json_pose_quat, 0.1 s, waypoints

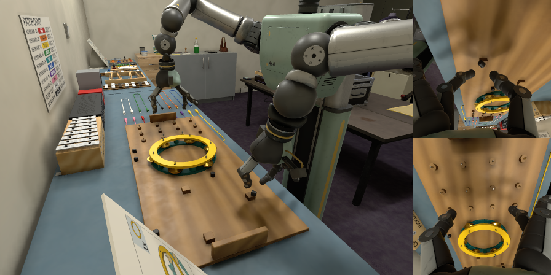R 506 -191 938, 0 0 -100, -100 9 0, 100, tips 0 -60 145, 23 100 131, 0 58 147, -23 103 129. L 448 301 888, 7 -27 -96, 99 -5 9, 26, tips 0 23 145, 23 -102 129, 0 -21 146, -23 -102 129. Base. Camera 769 685 1239, -39 -81 -43, -90 44 0
{"right": {"position": [0.506, -0.191, 0.938], "rotation": [0.000, 0.675, -0.738, 0.000], "gripper": 0.100, "thumb": [0.000, -0.060, 0.145], "index": [0.023, 0.100, 0.131], "middle": [0.000, 0.058, 0.147], "ring": [-0.023, 0.103, 0.129]}, "left": {"position": [0.448, 0.301, 0.888], "rotation": [0.123, 0.722, 0.677, -0.068], "gripper": 0.026, "thumb": [0.000, 0.023, 0.145], "index": [0.023, -0.102, 0.129], "middle": [0.000, -0.021, 0.146], "ring": [-0.023, -0.102, 0.129]}, "base": [0.000, 0.000, 0.000]}

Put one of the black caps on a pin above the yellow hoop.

{"right": {"position": [0.506, -0.192, 0.938], "rotation": [0.000, 0.672, -0.741, -0.001], "index": [0.023, 0.103, 0.128]}, "left": {"position": [0.447, 0.301, 0.885], "rotation": [0.145, 0.667, 0.727, -0.078], "gripper": 0.027, "middle": [0.000, -0.022, 0.146], "ring": [-0.023, -0.102, 0.130]}}
